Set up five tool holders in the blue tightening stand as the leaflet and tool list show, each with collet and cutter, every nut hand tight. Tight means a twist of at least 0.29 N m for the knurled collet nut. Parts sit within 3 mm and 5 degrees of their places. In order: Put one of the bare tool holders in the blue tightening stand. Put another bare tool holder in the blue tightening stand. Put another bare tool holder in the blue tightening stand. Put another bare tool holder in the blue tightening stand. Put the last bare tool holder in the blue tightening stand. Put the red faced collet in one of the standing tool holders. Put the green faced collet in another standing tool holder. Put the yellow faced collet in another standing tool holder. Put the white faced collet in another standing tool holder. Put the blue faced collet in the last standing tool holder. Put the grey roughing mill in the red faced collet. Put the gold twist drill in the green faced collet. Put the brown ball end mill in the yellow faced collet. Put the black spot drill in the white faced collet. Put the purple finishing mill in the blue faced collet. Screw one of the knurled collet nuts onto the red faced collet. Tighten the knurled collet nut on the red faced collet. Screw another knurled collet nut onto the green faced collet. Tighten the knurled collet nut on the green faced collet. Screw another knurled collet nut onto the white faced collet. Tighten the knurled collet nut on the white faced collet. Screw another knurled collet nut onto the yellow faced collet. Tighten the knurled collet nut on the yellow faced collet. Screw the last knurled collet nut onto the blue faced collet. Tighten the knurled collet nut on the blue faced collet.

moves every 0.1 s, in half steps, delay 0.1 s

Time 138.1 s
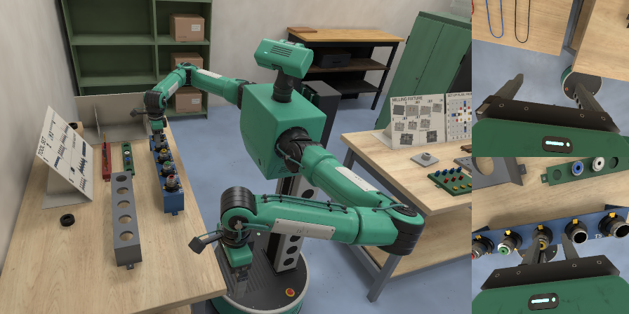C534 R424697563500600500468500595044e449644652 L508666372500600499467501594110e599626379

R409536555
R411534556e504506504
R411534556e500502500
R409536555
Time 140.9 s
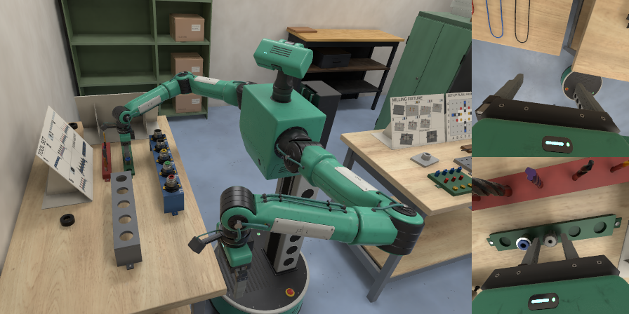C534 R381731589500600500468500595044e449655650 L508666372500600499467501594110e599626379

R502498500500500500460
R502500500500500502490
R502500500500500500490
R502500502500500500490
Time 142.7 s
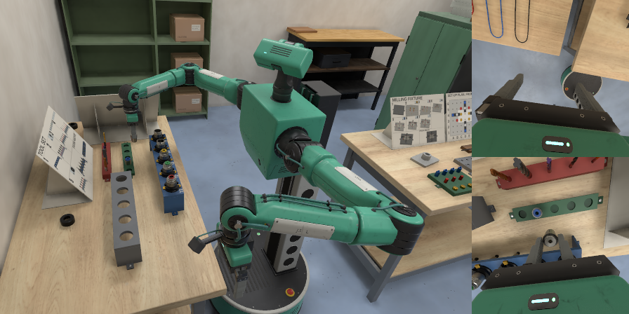C534 R395702587500600500468500595032e455645659 L508666372500600499467501594110e599626379

R597450485500502498500
R595454485
R589468484
R579484486e513490511
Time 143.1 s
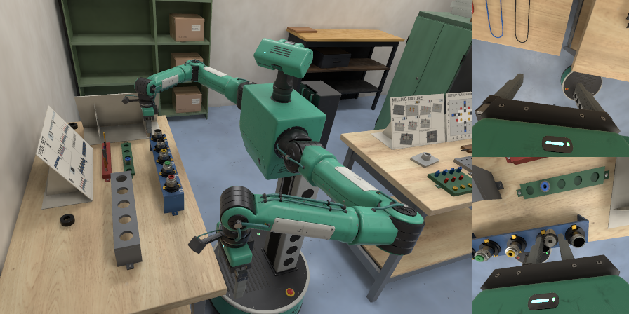C534 R415691583500600500469500595032e460642664 L508666372500600499467501594110e599626379

R550504493
R522520497
R506524500
R502514502
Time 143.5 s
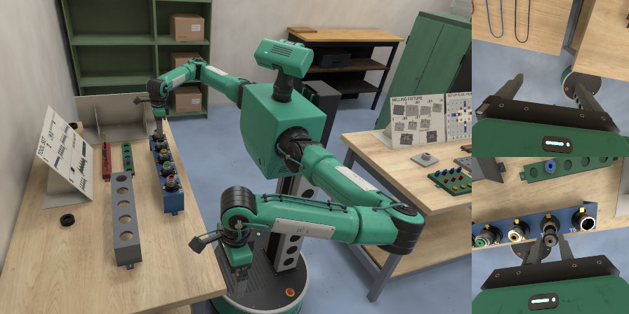C534 R426691581501600500468500595032e462642666 L508666372500600499467501594110e599625379

R502506502
hold
R502500500
hold
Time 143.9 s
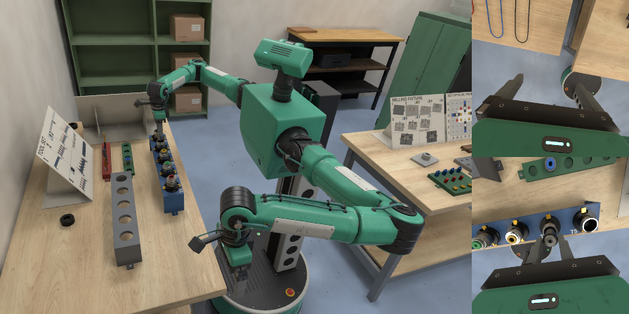C534 R426694581501600500468500595032e463643666 L508666372500600499467501594110e599625379

hold
hold
hold
R504506500500500502500
R506516500
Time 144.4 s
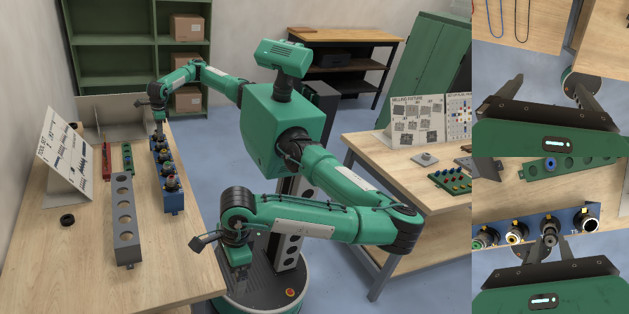C534 R426694581501600500468500595032e463643666 L508666372500600499467501594110e599625379

R504530500500500502500
R502540502
R502536502
R502522502
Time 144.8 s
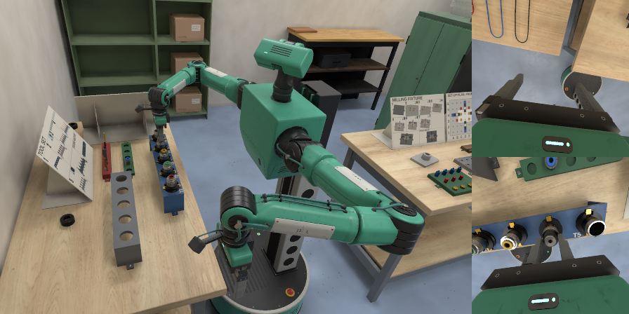C534 R426702581500600500469500595032e463644666 L508666372500600499467501594110e599625379

R502508500
hold
hold
R502500500498500500512
hold
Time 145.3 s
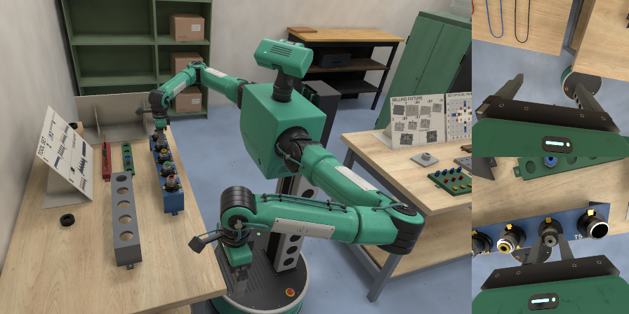C534 R426704581500600500469500595032e463645666 L508666372500600499467501594110e599625379

R502500500500500500500
hold
R502496502
R502484502
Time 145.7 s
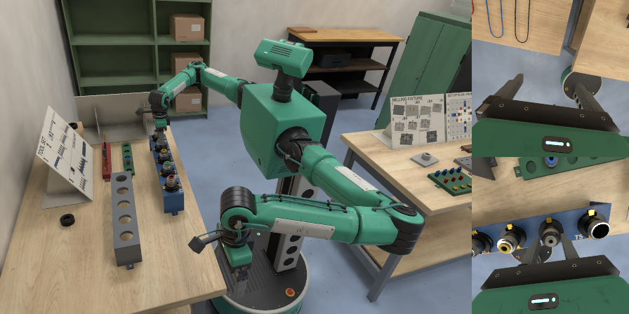C534 R426704581500600500469500595044e463645666 L508666372500600499467501594110e599625379

R496470502
R474464499
R450470493
R426498490
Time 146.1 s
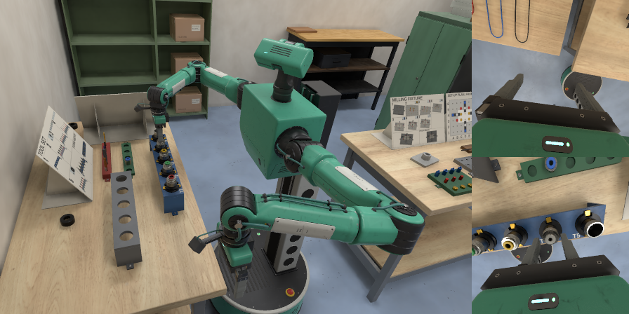C534 R424699581500600500469500595044e462644666 L508666372500600499467501594110e599625379

R412530490e460506460
R408546489e458508456
R408546489
R411550487
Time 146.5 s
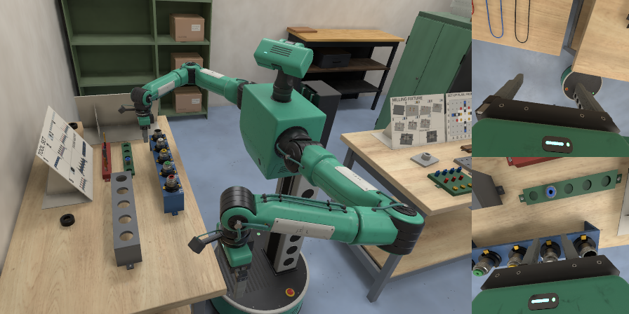C534 R406703578500600500469500595044e454645658 L507666372500600499467501594110e599625379

R416556490
R436566493
R460572496
R480560499
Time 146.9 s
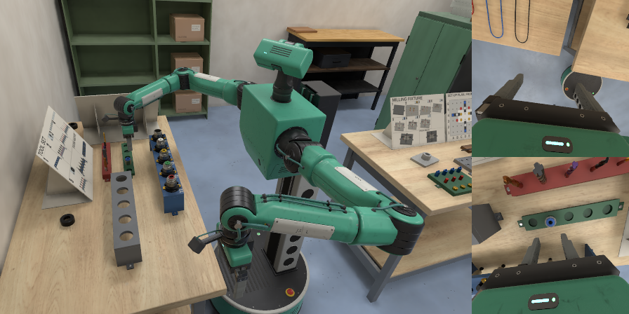C534 R389715576500600500469500595044e447650648 L507666372500600499467501594110e599626379

R494542502
R500524500
R502514500
R502506502
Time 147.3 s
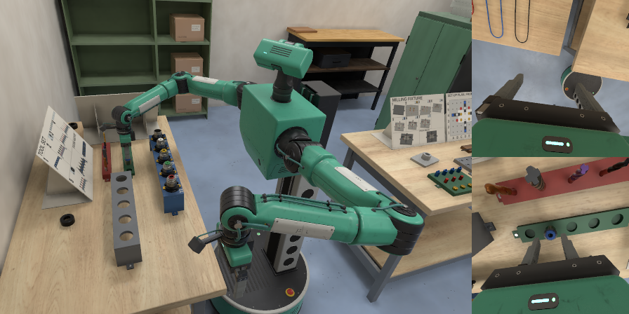C534 R386725576500600500468500595044e445654646 L508666372500600499467501594110e600626379

R502504502
hold
hold
hold
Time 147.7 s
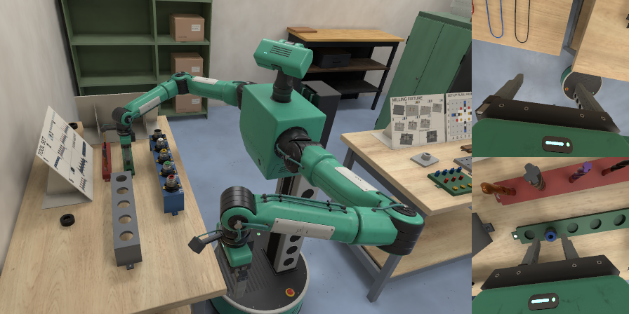C534 R386726576499600500469500595044e445654646 L508666372500600499467501594110e600626379

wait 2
R502504502
R500510502
R500516502
R502520502
R502516502498498498500
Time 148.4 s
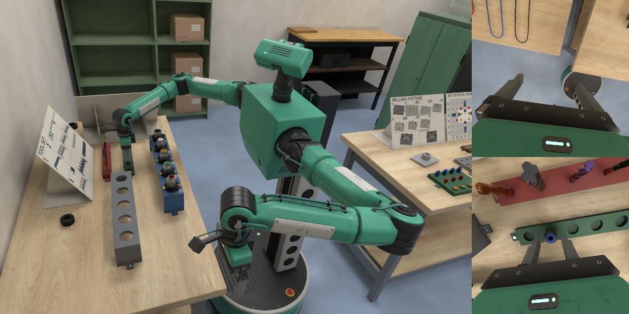C534 R386728576499600500469500595044e445655645 L508666372500600499467501594110e599626379

R502510502
R500504502500500500500
hold
hold
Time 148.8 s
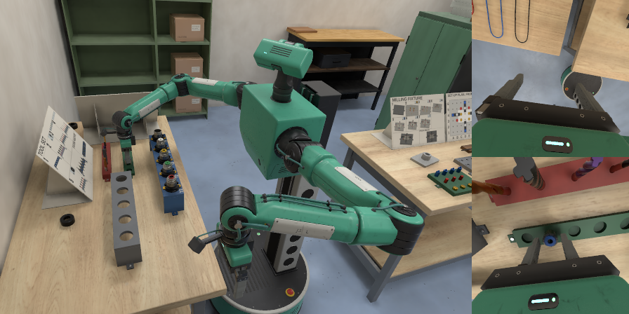C534 R386731576500600500468500595044e445656645 L508666372500600499467501594110e599626379

R502498500500500500460
R502498500500500500460
R502498502500500500460
R502498502500500500490
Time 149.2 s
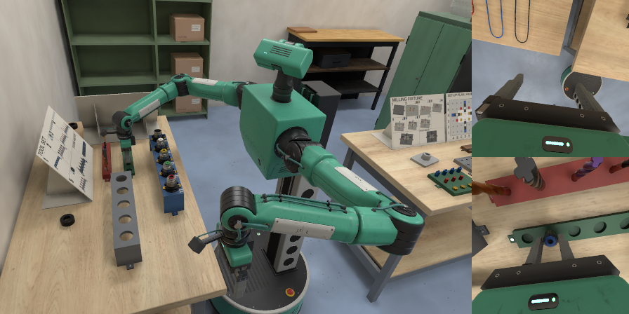C534 R386731576500600500468500595032e445656645 L508666372500600499467501594110e600626379

R502498502500500500490
R502498502500500500490
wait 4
R502484502
R502466502
R504436504e502470508
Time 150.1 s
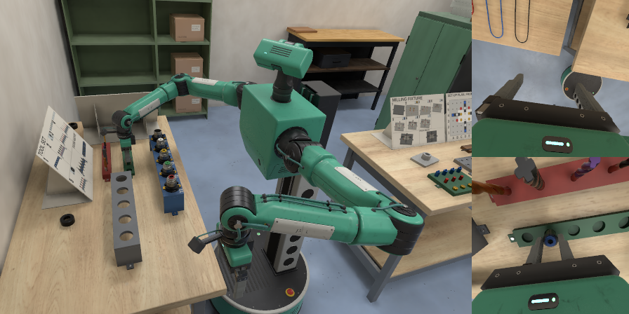C534 R386729576500600500468500595032e445656645 L507666372500600499467501594110e600626379

R510412508
R521402519
R533406530
R546416542500500500500
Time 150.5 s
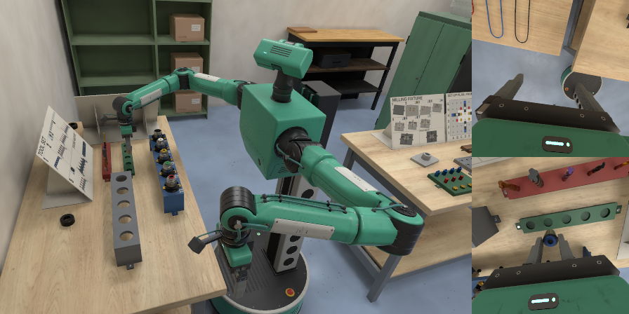C534 R389712579500600500468500595032e447649649 L508666372500600499467501594110e600626379

R555428553
R563440561
R569448564
R571450566
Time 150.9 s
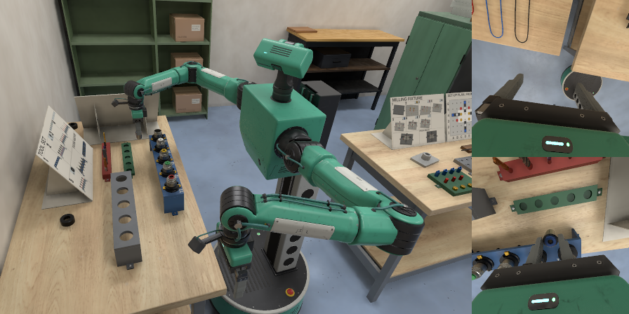C534 R401697590500600500468500595032e457644661 L508666372500600499467501594110e599626379

R571454564
R565468559
R558484551
R536506532
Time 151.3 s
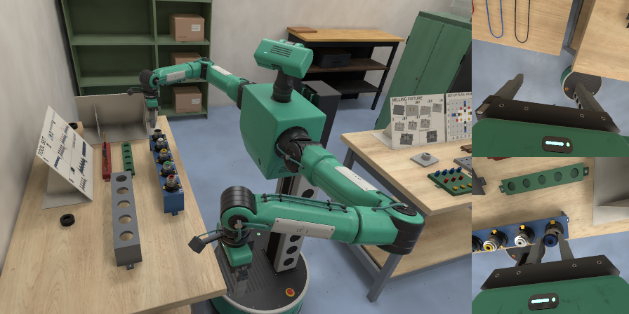C534 R415689602500600499468500595032e472642673 L508666372500600499467501594110e599626379

R515520513
R504522502
R500514500
R502506502
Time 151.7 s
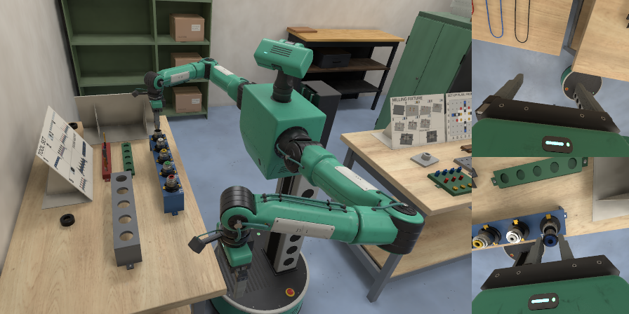C534 R418693605501600500468500595032e477643677 L507666372500600499467501594110e599625379

hold
hold
R502498500
hold
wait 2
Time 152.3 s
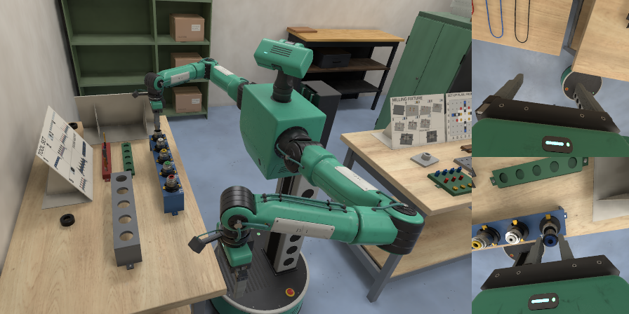C534 R418694605500600500468500595032e477643677 L508666372500600499467501594110e599625379

hold
hold
R502498500
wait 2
R502506498500500502500
R502518498
R502532498
R502540500
